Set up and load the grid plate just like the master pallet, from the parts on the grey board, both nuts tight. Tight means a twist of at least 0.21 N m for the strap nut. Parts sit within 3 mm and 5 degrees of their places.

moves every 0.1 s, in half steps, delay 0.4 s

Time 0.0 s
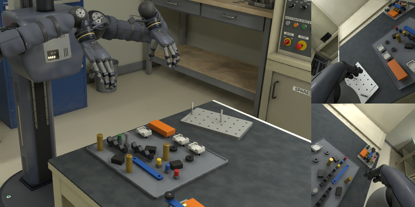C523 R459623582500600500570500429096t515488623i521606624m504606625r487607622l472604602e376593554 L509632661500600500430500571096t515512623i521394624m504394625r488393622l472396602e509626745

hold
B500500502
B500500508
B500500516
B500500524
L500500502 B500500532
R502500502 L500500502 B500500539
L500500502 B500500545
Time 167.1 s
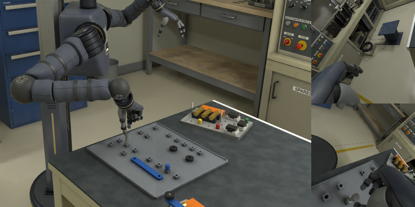C523 R479675595500600500532500595016t515525624i515568626m507543574r490540566l479539559e397629571 L523632771500600500400500497096t515512623i521394624m504394625r488393622l472396602e461626828

R500502500
hold
hold
Rt500504500i500494500
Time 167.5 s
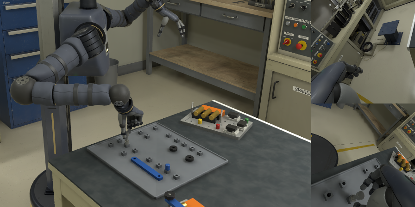C523 R479680595500600500532500595016t515525624i515568626m507543574r490540566l479539559e397631571 L523632771500600500400500497096t515512623i521394624m504394625r488393622l472396602e461626828

Rt500505500
Rt500505500i500493499
Rt500504500i501493500
Rt500504500
Rt499500500i500499500
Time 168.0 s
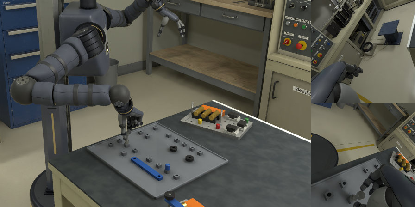C523 R479680595500600500532500595013t515526624i515565626m507543574r490540566l479539559e397631571 L523632771500600500400500497096t515512623i521394624m504394625r488393622l472396602e461626828

Rt500505498i500494497r500500499
Rt501511497i502489496m500500497r500500497l501500498
R500498500t502514496i503487495
R500484500m500500497r500500497l501500497
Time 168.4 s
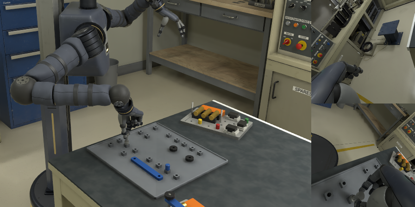C523 R479680595500600500532500595007t515530625i516560626m507543574r490540566l479539559e397631571 L523632771500600500400500497096t515512623i521394624m504394625r488393622l472396602e461626828

R504470504t502514496i502486495m500500497r500500497
R523462521m500500497r500500497l500500497
R546460539m500500497r500500497e552492469
R571472556500498502500e581482453
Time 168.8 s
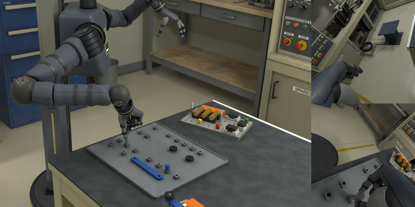C523 R479680595500600500532500595005t515531624i517559625m507544571r490540563l479539557e397631571 L523632771500600500400500497096t515512623i521394624m504394625r488393622l472396602e461626828

R590486571m500500497r500501497l500501498e611464446
R597494577e627442449
R597496577502498498500m500500497l500501498e636422460
R595496579r499501499e645422478
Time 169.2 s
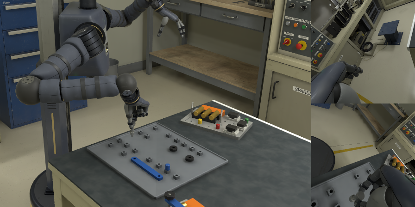C523 R486671601500600500532500595005t515531624i517559625m507544568r490540560l479539554e402629568 L523632771500600500400500497096t515512623i521394624m504394625r488393622l472396602e461626828

R597496581500498498500e648430497
R597498581t502514496m500501499r500501499l500501499e649444515
R597498579502498498500e640454532
R595498577
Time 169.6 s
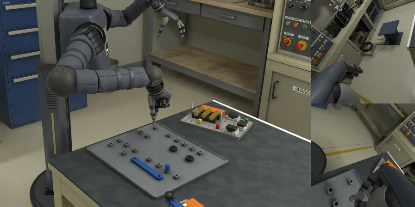C523 R507670618499600500530501595005t515531624i517559625m507544564r490541557l479540552e431616557 L523632771500600500400500497096t515512623i521394624m504394625r488393622l472396602e461626828

R590500571
R574512560
R557524545500500498500
R533530524e542504526
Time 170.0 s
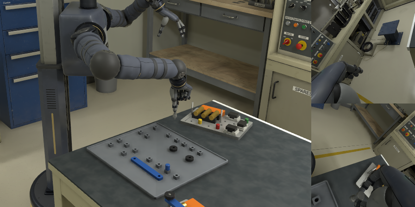C523 R528670636499600500529501596005t516531624i517559625m507545563r490542556l478541551e464603561 L523632771500600500400500497096t515512623i521394624m504394625r488393622l472396602e461626828

R515528509e519502513
R502518500
hold
hold
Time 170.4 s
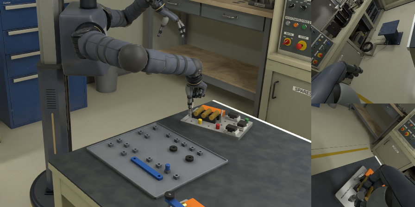C523 R543673649499600499528501596005t516531624i517559625m507545563r490542556l478541551e485600571 L523632771500600500400500497096t515512623i521394624m504394625r488393622l472396602e461626828

hold
R500500500
R502504500500500498500
R502508502t503514496i501487496r499501499
